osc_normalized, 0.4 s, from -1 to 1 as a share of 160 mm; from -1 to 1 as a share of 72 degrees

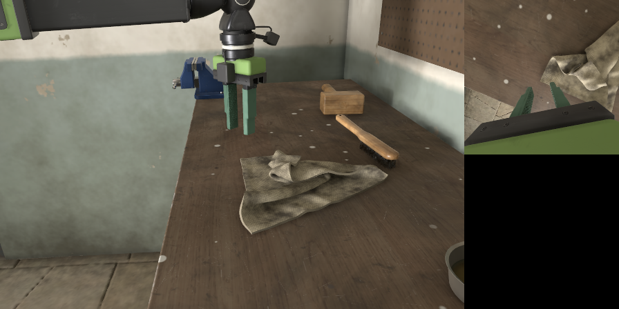R 765 233 964, 0 0 -100, 64 -77 0, 42. Camera 737 -536 1227, 1 92 -39, 100 -3 -4

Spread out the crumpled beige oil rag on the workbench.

[-0.001, -0.001, -0.165, 0.000, 0.000, 0.000, 0.24]
